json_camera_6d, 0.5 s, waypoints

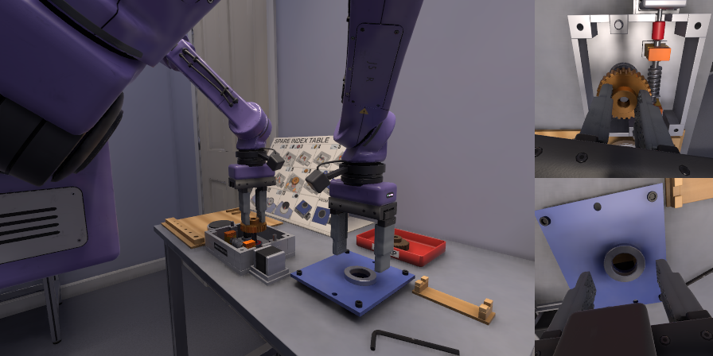R 154 127 443, 2 99 14, 60 10 -80, 70. L -32 90 605, 2 99 14, -90 8 -43, 27. Base. Camera 253, -2 -99 -14
{"right": {"position": [0.154, 0.127, 0.443], "rotation": [0.801, -0.103, 0.590, 0.598, 0.098, -0.795], "gripper": 0.070}, "left": {"position": [-0.032, 0.090, 0.605], "rotation": [0.436, 0.118, -0.892, -0.900, 0.080, -0.429], "gripper": 0.027}, "base": [0.000, 0.000, 0.000]}

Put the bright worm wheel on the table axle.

{"right": {"position": [0.153, 0.127, 0.443], "rotation": [0.801, -0.104, 0.590, 0.598, 0.098, -0.795], "gripper": 0.070}, "left": {"position": [-0.032, 0.104, 0.606], "rotation": [0.437, 0.116, -0.892, -0.899, 0.082, -0.430], "gripper": 0.000}, "base": [0.000, 0.000, 0.000]}
